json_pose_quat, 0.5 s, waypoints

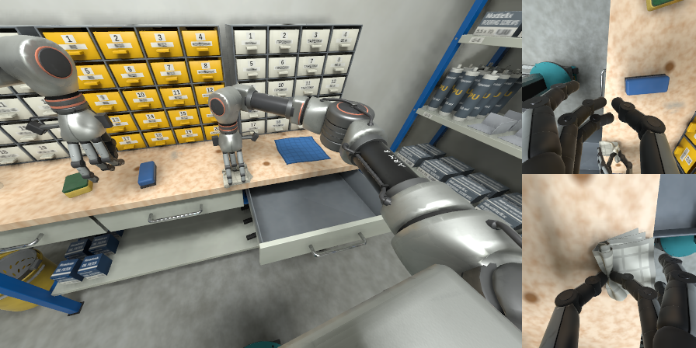R 645 -110 890, -1 0 -100, -99 11 1, 1, tips 0 -10 145, 23 78 145, 0 8 147, -23 78 145. L 621 224 1012, 0 1 -100, 99 -11 0, 7, tips 0 13 145, 23 -51 147, 0 -11 147, -23 2 139. Base. Camera 129 -29 1304, 70 -26 -66, -35 -94 0
{"right": {"position": [0.645, -0.110, 0.890], "rotation": [0.006, 0.668, -0.744, -0.003], "gripper": 0.001, "thumb": [0.000, -0.010, 0.145], "index": [0.023, 0.078, 0.145], "middle": [0.000, 0.008, 0.147], "ring": [-0.023, 0.078, 0.145]}, "left": {"position": [0.621, 0.224, 1.012], "rotation": [0.002, -0.747, -0.665, -0.002], "gripper": 0.007, "thumb": [0.000, 0.013, 0.145], "index": [0.023, -0.051, 0.147], "middle": [0.000, -0.011, 0.147], "ring": [-0.023, 0.002, 0.139]}, "base": [0.000, 0.000, 0.000]}

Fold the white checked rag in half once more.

{"right": {"position": [0.680, -0.114, 0.888], "rotation": [0.001, 0.662, -0.749, 0.000], "gripper": 0.000, "thumb": [0.000, 0.000, 0.140], "middle": [0.000, -0.008, 0.139]}, "left": {"thumb": [0.000, 0.012, 0.145], "ring": [-0.023, 0.001, 0.139]}}
